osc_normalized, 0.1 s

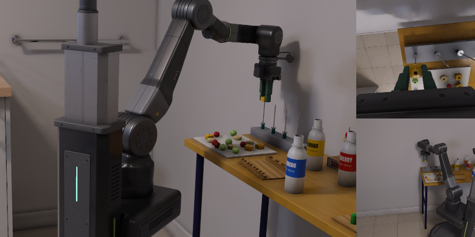R 628 -232 966, 0 0 -100, -65 -76 0, 24. Base. Camera -1405 -838 1352, 88 41 -22, 43 -90 4

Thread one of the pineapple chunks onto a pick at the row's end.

[0.000, -0.001, -0.014, 0.000, 0.000, 0.000, 0.67, 0.000, 0.000, 0.000]
